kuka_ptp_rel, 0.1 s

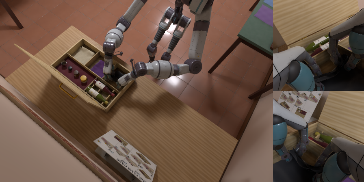R joints 54 18 -21 94 32 -75 17, 813 -93 867, -2 25 -97, 98 20 4, 16, tips 21 40 153, 30 76 155, 5 76 155. L joints 69 27 -51 91 40 -63 39, 814 6 868, -3 -25 -97, -97 24 -4, 17, tips 21 -40 153, 30 -76 154, 6 -77 155. Torso joints 482. Base. Camera 1327 399 2197, -37 -17 -91, -58 81 8

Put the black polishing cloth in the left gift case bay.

R: PTP_REL {A1 -0.95, A2 0.09, A3 0.25, A4 1.00, A5 -0.96, A6 1.57, A7 0.24}
R: SET_middle({middle_x 0.0, middle_y 1.1, middle_z 0.0})
L: PTP_REL {A1 -1.06, A2 0.28, A3 0.22, A4 1.21, A5 -2.71, A6 1.35, A7 1.27}
L: GRIP(16.9)
